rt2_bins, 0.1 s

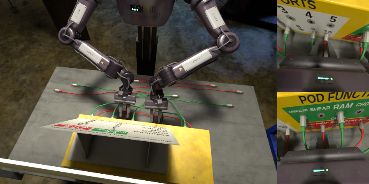R 553 -44 115, 64 1 -77, 1 -100 0, 27. L 557 124 112, 56 5 -82, 10 -99 1, 27. Base. Camera 935 102 956, -54 -9 -84, -15 99 -1

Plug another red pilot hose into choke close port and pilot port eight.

0 126 128 130 128 129 126 182 124 131 131 129 127 132 183 128 128 128
